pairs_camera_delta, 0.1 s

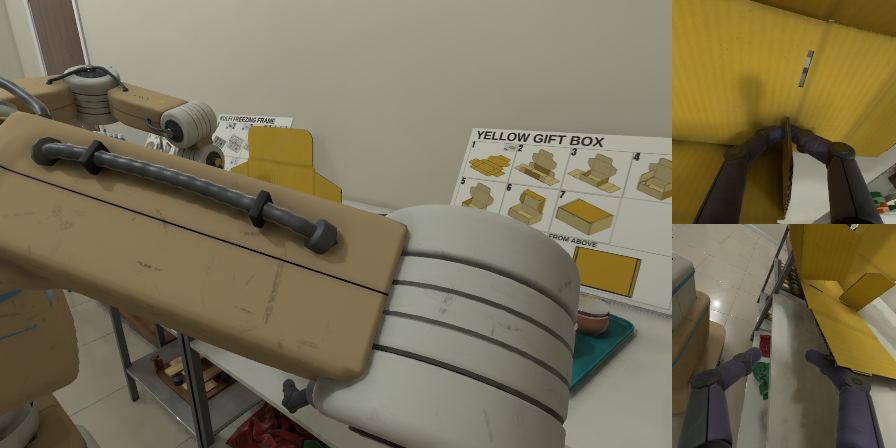R -46 217 617, -44 20 88, 61 -64 46, 51, tips 0 -34 146, 0 33 147. L -224 72 902, 14 82 56, -89 -15 43, 0, tips 0 9 144, 0 -3 144. Base. Camera 1178, -3 -94 -33

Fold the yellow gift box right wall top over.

R: position x=-4 y=-44 z=-6 rotation rx=-0.1 ry=+0.2 rz=-0.2 grip=+7 thumb thumb_x=+0 thumb_y=-4 thumb_z=+0 index index_x=+0 index_y=+4 index_z=+0 | L: position x=+1 y=+7 z=+2 rotation rx=-0.3 ry=+0.1 rz=-0.3 thumb thumb_x=+0 thumb_y=-26 thumb_z=-16 index index_x=+0 index_y=+36 index_z=-28 | base forward=+0 left=+0 turn_left=+0.0
